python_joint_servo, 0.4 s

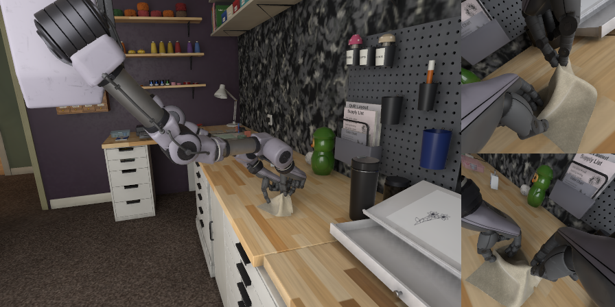R joints 32 -16 54 4 -49 -10, 645 -54 82, -1 19 -98, 96 28 4, 0, tips 14 40 125, 21 52 126, 5 52 125, -12 41 60, -27 39 54. L joints 41 -16 26 4 -30 -12, 642 34 17, -1 -14 -99, -95 32 -3, 26, tips 15 -26 124, 22 -68 125, 5 -67 125, -11 -40 66, -27 -37 60. Torso joints 594. Base. Camera 76 -855 495, 38 89 -26, 91 -40 -4
right.servo_j([0.560, -0.273, 0.935, 0.068, -0.859, -0.179])
right.gripper.move(0.000)
right.move_thumb(0.014, 0.040, 0.125)
right.move_index(0.021, 0.052, 0.126)
right.move_middle(0.005, 0.052, 0.125)
right.move_ring(-0.012, 0.041, 0.060)
right.move_little(-0.027, 0.039, 0.054)
left.servo_j([0.707, -0.277, 0.451, 0.067, -0.528, -0.215])
left.gripper.move(0.026)
left.move_thumb(0.015, -0.026, 0.124)
left.move_index(0.022, -0.068, 0.125)
left.move_middle(0.005, -0.067, 0.125)
left.move_ring(-0.011, -0.040, 0.066)
left.move_little(-0.027, -0.037, 0.060)
torso.move(0.594)
base.move(0.000, 0.000, 0.000)

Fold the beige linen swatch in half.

right.servo_j([0.559, -0.271, 0.928, 0.070, -0.851, -0.181])
right.move_thumb(0.015, 0.048, 0.123)
right.move_index(0.021, 0.047, 0.124)
right.move_middle(0.005, 0.049, 0.124)
left.servo_j([0.730, -0.274, 0.390, 0.079, -0.489, -0.220])
left.move_index(0.022, -0.068, 0.126)
